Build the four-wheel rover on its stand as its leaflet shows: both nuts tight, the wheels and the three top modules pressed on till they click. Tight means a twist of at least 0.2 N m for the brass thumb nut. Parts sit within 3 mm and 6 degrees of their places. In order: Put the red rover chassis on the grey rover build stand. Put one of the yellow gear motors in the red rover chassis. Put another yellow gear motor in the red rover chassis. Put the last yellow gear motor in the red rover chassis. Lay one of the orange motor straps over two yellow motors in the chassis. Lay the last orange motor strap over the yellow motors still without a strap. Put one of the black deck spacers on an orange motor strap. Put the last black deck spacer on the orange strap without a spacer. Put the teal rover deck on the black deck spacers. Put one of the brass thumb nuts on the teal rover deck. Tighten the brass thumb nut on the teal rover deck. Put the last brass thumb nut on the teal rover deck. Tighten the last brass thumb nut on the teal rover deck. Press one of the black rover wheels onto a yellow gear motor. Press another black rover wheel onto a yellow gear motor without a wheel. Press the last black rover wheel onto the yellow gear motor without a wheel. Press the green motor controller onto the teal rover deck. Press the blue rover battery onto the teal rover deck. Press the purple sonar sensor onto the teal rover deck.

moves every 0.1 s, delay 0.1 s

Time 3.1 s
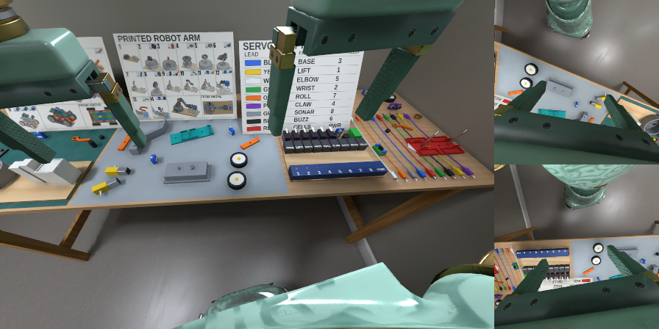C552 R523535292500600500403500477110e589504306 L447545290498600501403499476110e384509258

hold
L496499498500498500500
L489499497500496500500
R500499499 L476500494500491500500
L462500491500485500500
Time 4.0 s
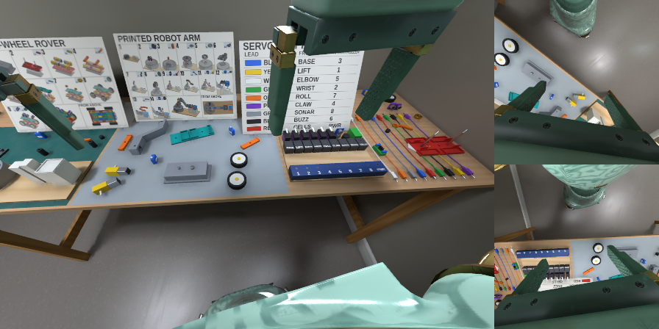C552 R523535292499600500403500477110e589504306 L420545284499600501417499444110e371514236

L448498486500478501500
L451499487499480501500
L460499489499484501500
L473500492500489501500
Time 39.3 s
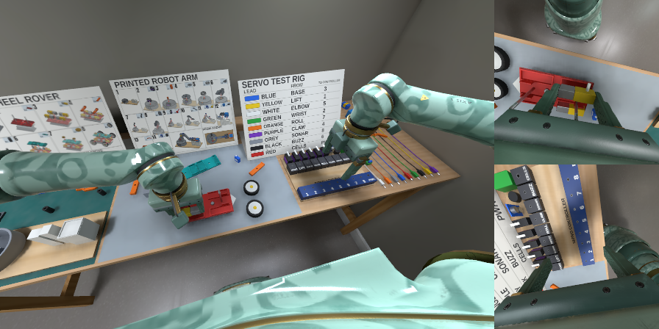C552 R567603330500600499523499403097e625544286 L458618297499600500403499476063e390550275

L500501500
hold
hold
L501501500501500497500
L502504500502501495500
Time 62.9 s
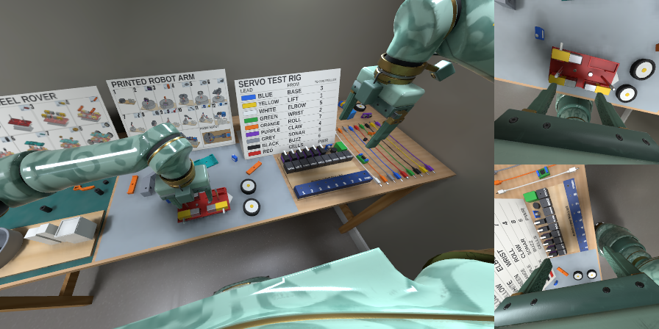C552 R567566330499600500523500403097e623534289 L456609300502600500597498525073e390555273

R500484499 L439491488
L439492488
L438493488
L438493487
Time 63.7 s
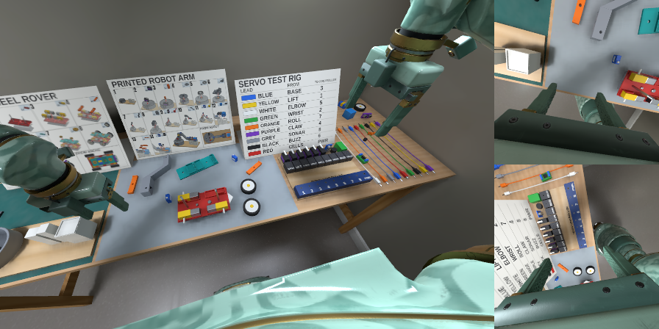C552 R567562330499600499523499403097e622533290 L404603290502600500597498525073e364544230

L459496491
L474498495
L488499498
hold
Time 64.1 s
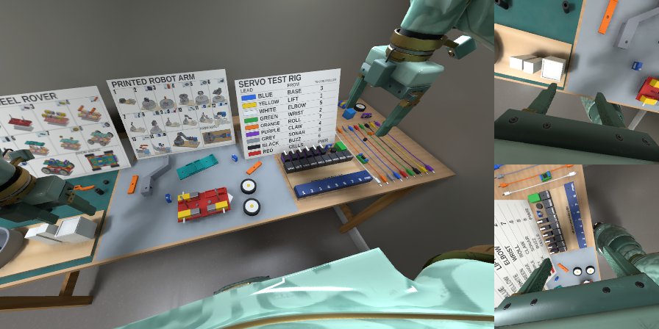C552 R567562330499600499523499403097e622533290 L391602287502600500597498525073e363543221

hold
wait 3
R501500500 L501500500
hold
R501500500
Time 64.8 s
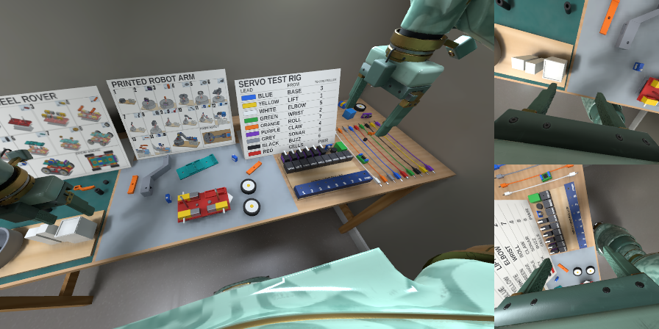C552 R567562330500600499523499403097e622533290 L391602288502600499597499525073e363543221

hold
hold
B500499501
B503493508
B508481522
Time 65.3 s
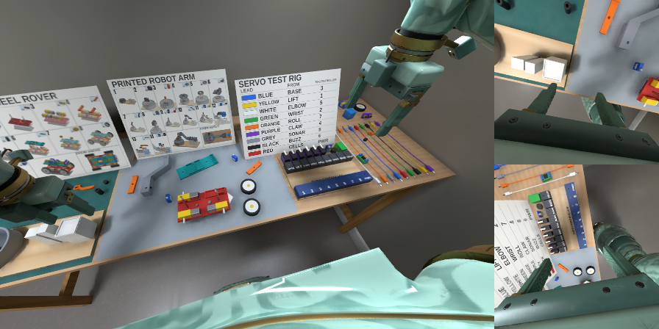C552 R567561330500600500523500403097e623533291 L392602288502600500597498525073e364543222

B513469537
B518458550
B522450559
B524446566
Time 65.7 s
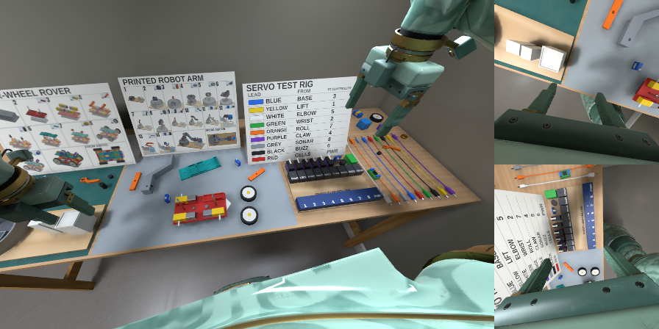C552 R567562330500600499523500403097e622533291 L391602288502600500597498525073e363543222

B525445567
B524447564
B521452557
B517461547
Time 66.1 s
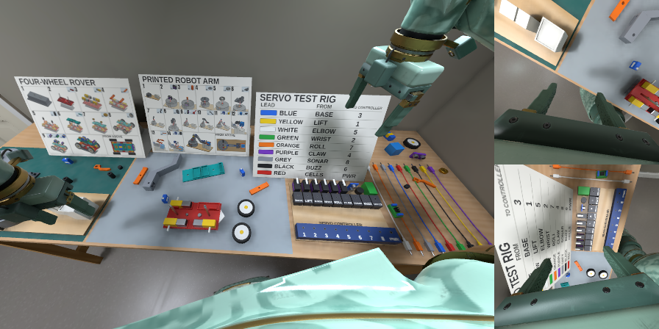C552 R567562330499600499523499403097e621533290 L391602287502600499597499525073e363543221

B512472533
B506486516
R498498498
hold
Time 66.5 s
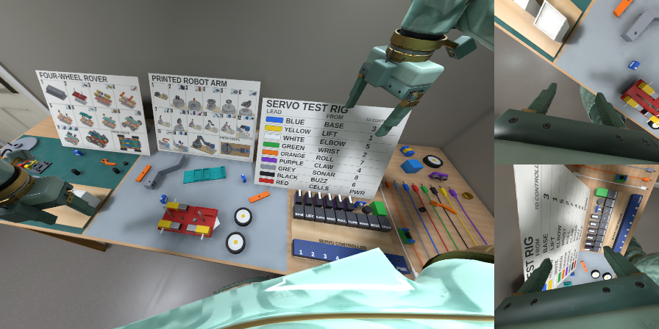C552 R567562330499600499523499403097e622533290 L391602287502600499597499525073e363543221

hold
hold
hold
hold
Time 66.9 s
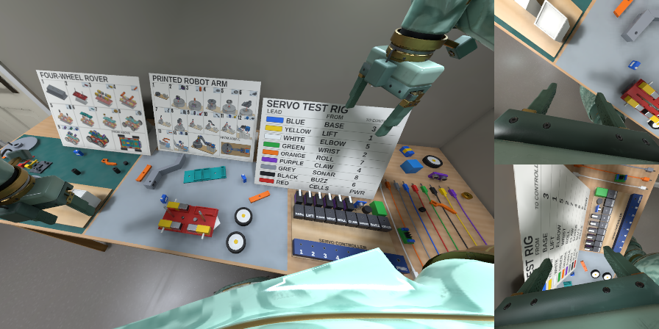C552 R567562330499600499523499403097e622533290 L391602288502600499597499525073e363543221

R505499503500505500500
R512499508500512500500
R522500515500523500500
R531500521500532500500
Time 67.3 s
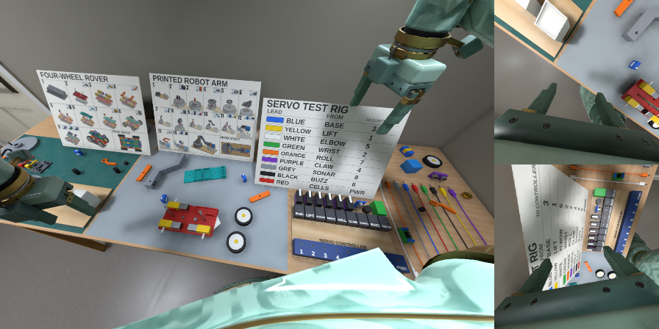C552 R572562334499600499505499400097e623533289 L391602288502600499597498525073e363543221

R537499526500538500500
R540498529500540500500
R540499530500541499500e500496501
R540500530500542499500e498493502 Le500498501
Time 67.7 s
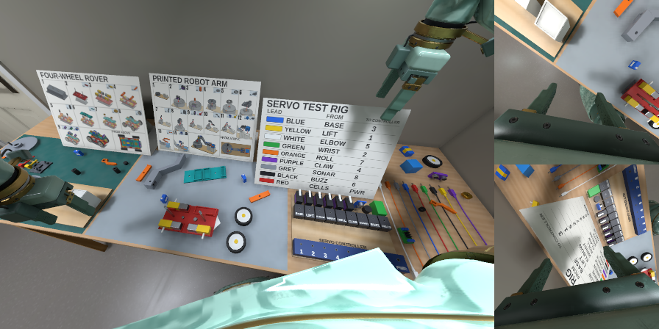C552 R589562346499600499449498414097e623533288 L391602288502600499597498525073e363543221

R539499530501542499500e495492505
R539499531501542499500e493492509 Le500499501
R539499530501541499500e490491511
R540500529501541499500e488492514
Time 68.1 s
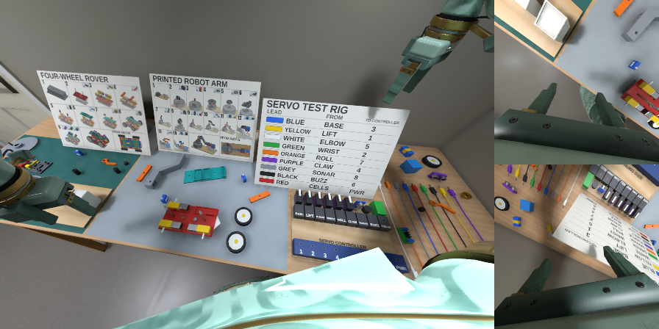C552 R606561359499600500409499459097e620529292 L391602288502600500597498525073e363542222

R538499527501540499500e484490517 Le500502499
R535498524501536499500
R526498518501527499500
R516498512500517499500
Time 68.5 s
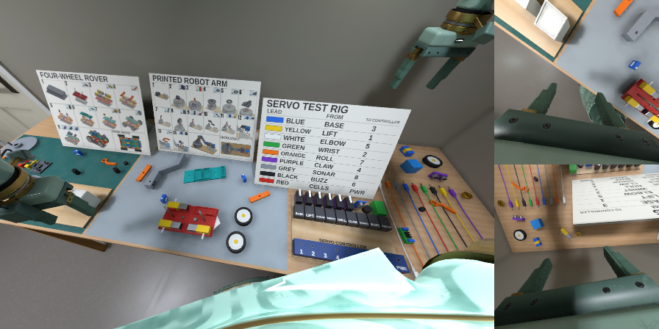C552 R620561369499600500400499509097e613525299 L391602287502600499597499525073e363542221

R508499506500508499500
R502499502501503499500
hold
hold
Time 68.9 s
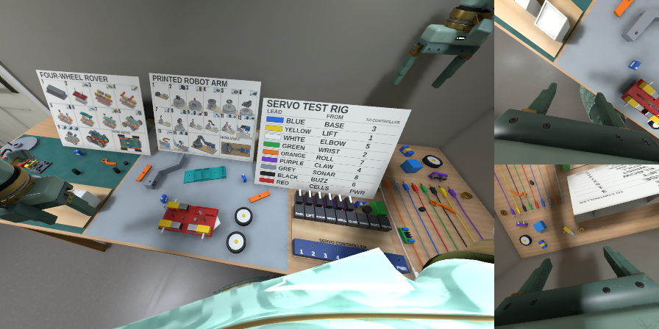C552 R622561370500600500401500517097e611525301 L391602288502600499597499525073e363542221

B500499500
B498494500
B494485500
B490476500
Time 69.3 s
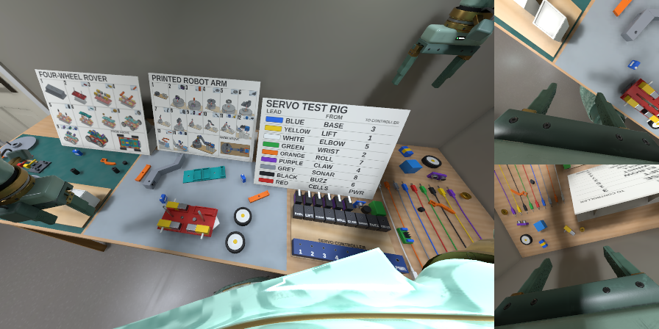C552 R622560370500600501401500517097e612525301 L392602288502600499597498525073e364542221

B488469500
B486464500
B485462500
B486464501
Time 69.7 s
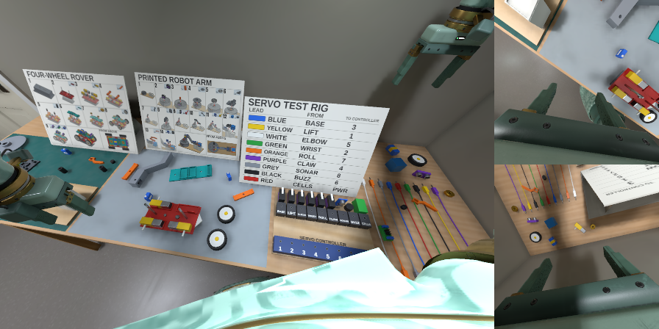C552 R622561370500600501401500517097e611525301 L391602288502600499597498525073e363542221

B488470500
B491478500
B495488500
hold
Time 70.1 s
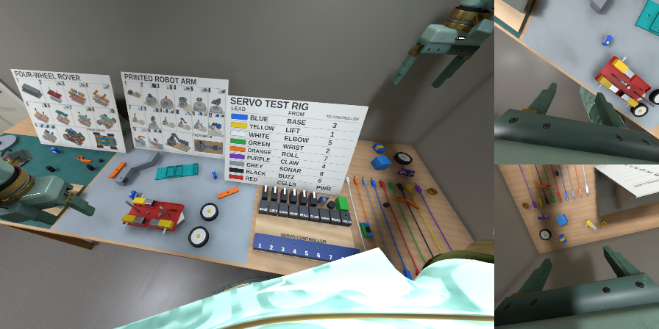C552 R622561370499600501401499517097e610525301 L391601288501600499597499525073e362542221

hold
hold
hold
hold
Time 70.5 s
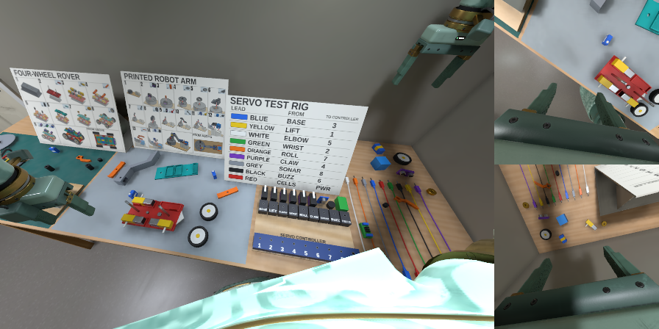C552 R622561370500600501401500517097e611525301 L391602288502600499597499525073e363542221

hold
hold
hold
hold
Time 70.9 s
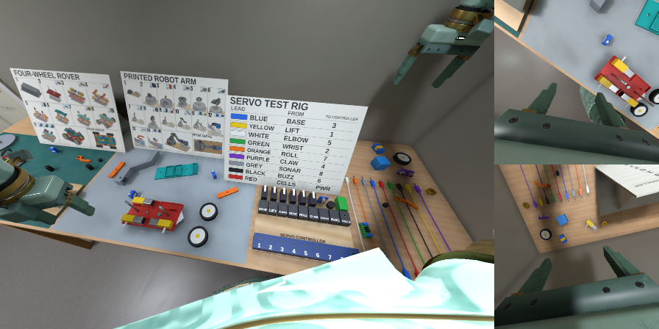C552 R622561370500600501401500517097e611525301 L391602288502600499597498525073e363542221

R498505500500494500481
R495511500500485500500
R492521500500473500500
R490529501500463500500
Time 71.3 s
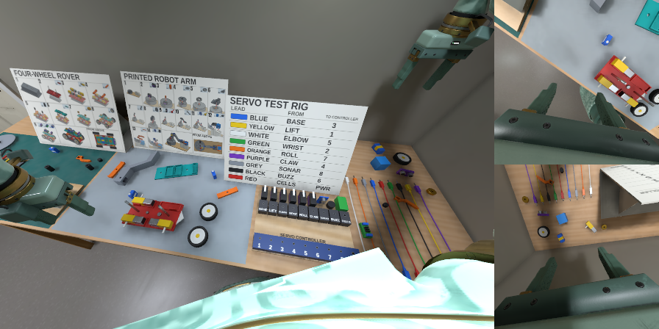C552 R620565371500600501400500495078e613528300 L391602288502600499597498525073e363542221

R488534502500457500500
R487534502500455500500
R486535502500455500500
R486536501500455501500
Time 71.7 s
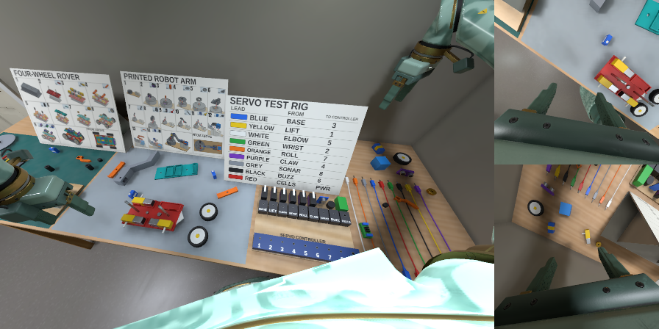C552 R614581372500600500424500435078e615534299 L391602288502600499597498525073e363542221

R486536501500454501500
R487536501501454500500
R486536501501454500500
R487536501500455500500
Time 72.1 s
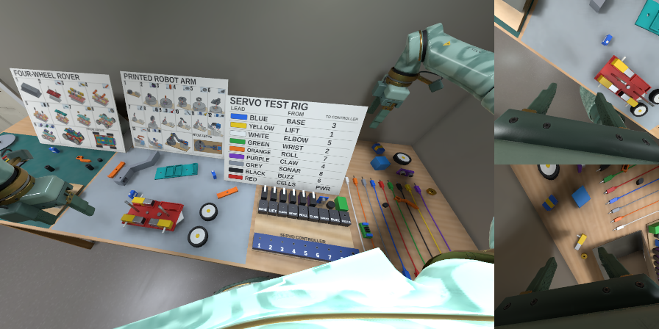C552 R608596372500600500482500402078e615540299 L391602288502600499597498525073e363542221

R487535502500456500500
R488534502500459500500
R491529502500469500500
R494526501500480501500
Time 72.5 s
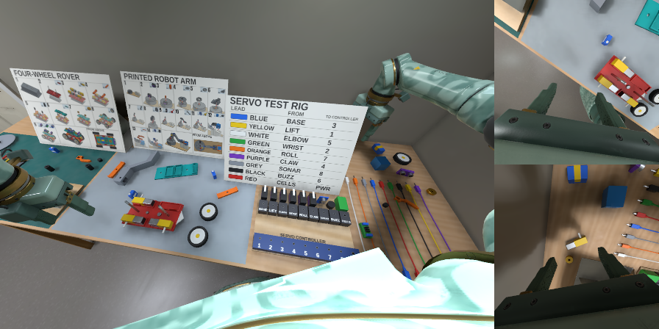C552 R603611373500600499539499408078e612545302 L391602288502600499597498525073e363542221

R497527500501490501500
R499529499
R500524499
R500516499
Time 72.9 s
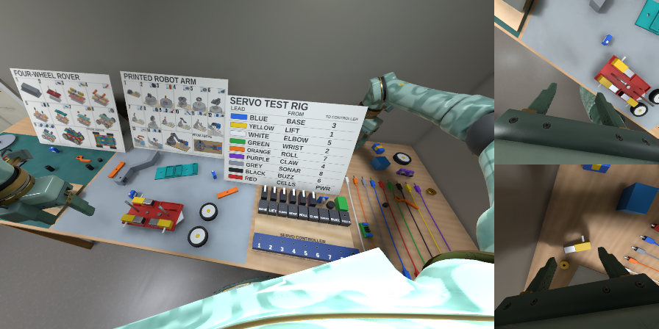C552 R602622373499600499547500412078e610550303 L391602288502600499597499525073e363542221

R500508500
R500502500
hold
hold
R501505500500501499500
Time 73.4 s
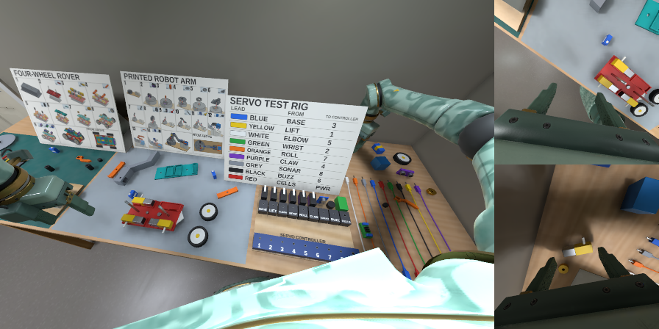C552 R602625373499600500547500412078e610551303 L391602288502600499597498525073e363542221

R501512500500502499500
R501518499500502500500
R501519499
R501515499
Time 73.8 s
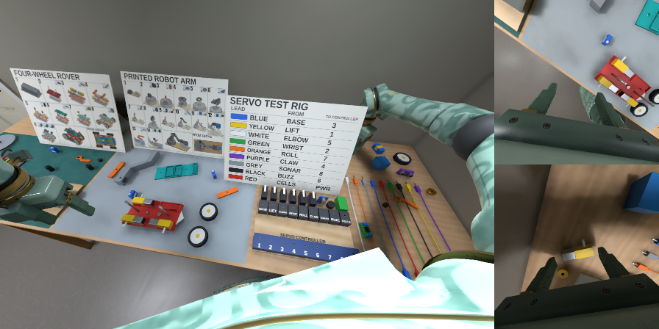C552 R602630373500600499545500411078e608554304 L391602288502600499597498525073e363542221

R500508499
R499503499
hold
hold
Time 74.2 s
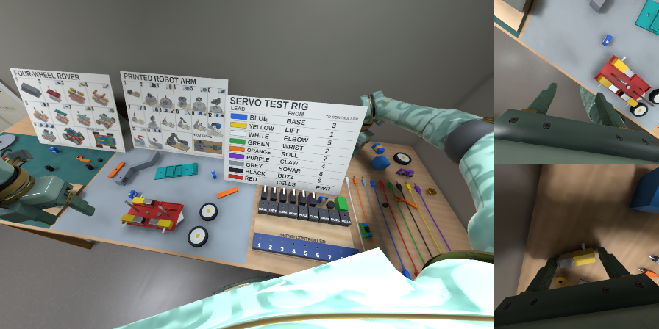C552 R602634373500600500545500411078e608555304 L391602288502600499597498525073e363542221

R500499500500500500476
hold
hold
hold
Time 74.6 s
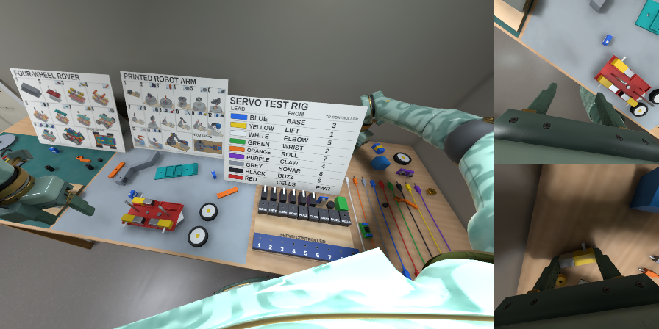C552 R602634373500600500545500411063e608555304 L391602288502600499597499525073e363542221

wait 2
R501491499
R501479499
R501461498
R501448495
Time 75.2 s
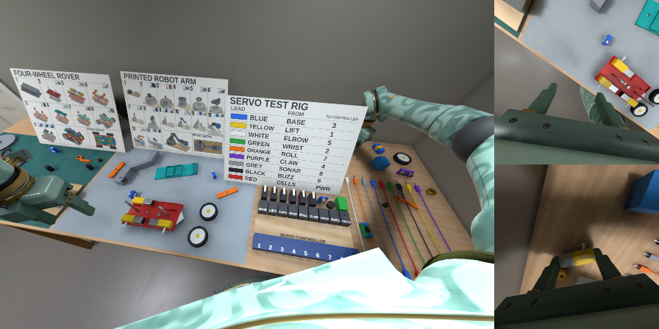C552 R602625372500600500545500411063e611551302 L391602288502600499597499525073e363542221

R504448483
R508455469
R512466456
R513475449
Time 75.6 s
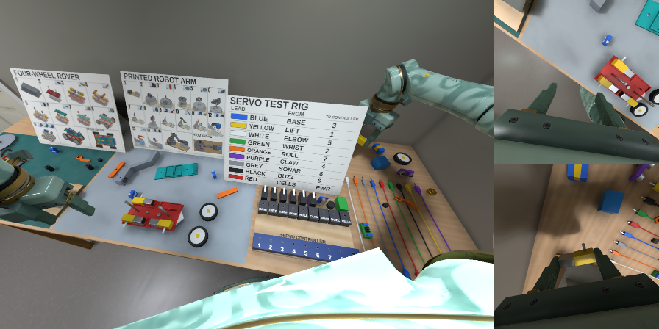C552 R605606361500600501545500411063e622542290 L391602288502600499597498525073e363542221

R510483457
R506489471
R503495486
hold
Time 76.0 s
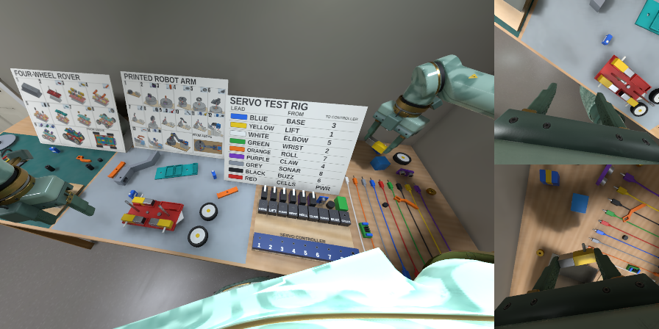C552 R608601348500600500545500411063e629540278 L391602288502600499597498525073e363542221

hold
hold
hold
B499504497
B498511492
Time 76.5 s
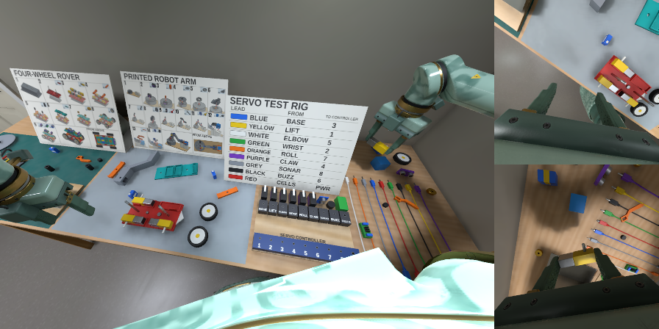C552 R608601348500600500545500411063e629540278 L391602288502600499597499525073e362542221

B498518486
B497526481
B496533476
B496539471
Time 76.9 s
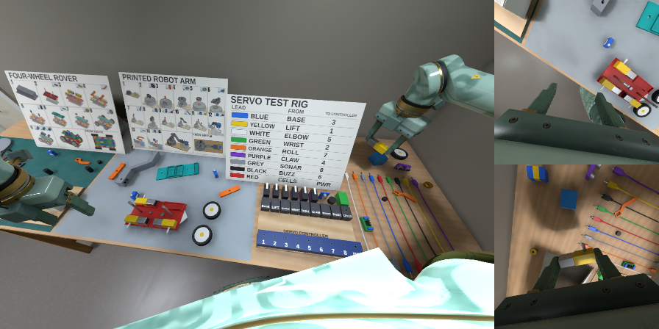C552 R608601348500600500545500411063e628540276 L391601287502600499597499525073e361542222

B495544467
B495548464
B494552462
B494555460
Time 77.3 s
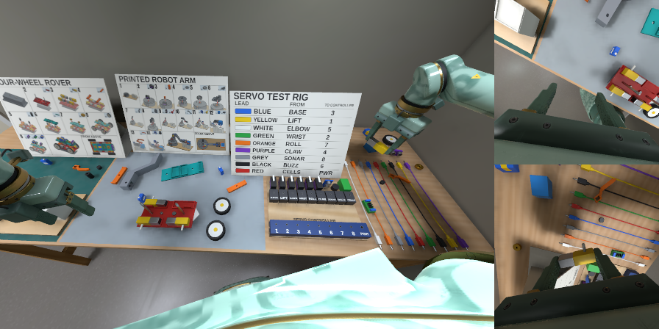C552 R608601348500600500545500411063e627540275 L391601288502600499597499525073e360542222

B494556459
B495555459
B495553461
B494551462
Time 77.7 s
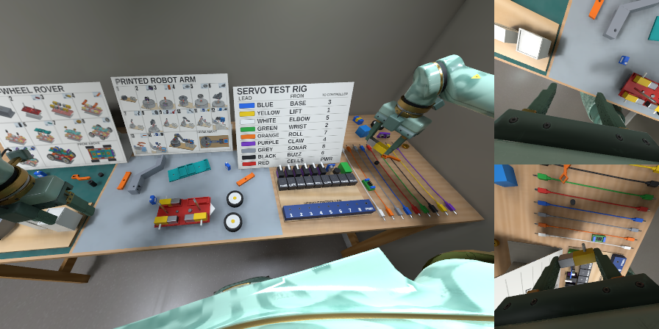C552 R608601348500600500545500411063e628540276 L391602288502600500597498525073e361542223

B494548465
B495543468
B496537473
B497531477
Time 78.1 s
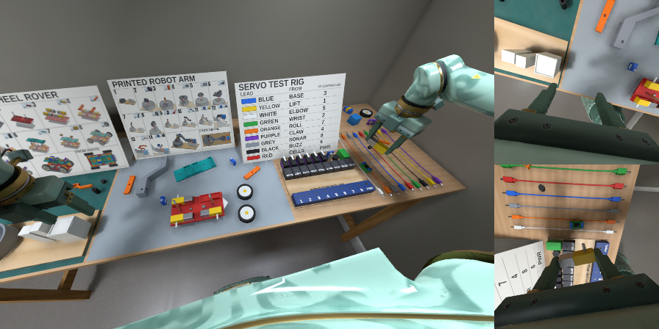C552 R608601348500600500545500411063e629540277 L392602288502600500597498525073e362542222

R501500500 B497524482
B498517488
B499509494
hold
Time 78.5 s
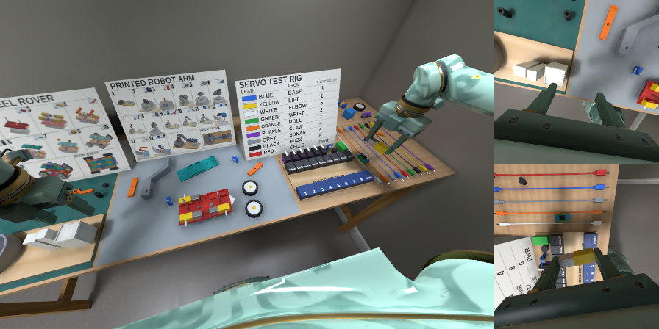C552 R608601348500600500545500411063e630540278 L392602288502600500597498525073e363542222

hold
hold
hold
hold
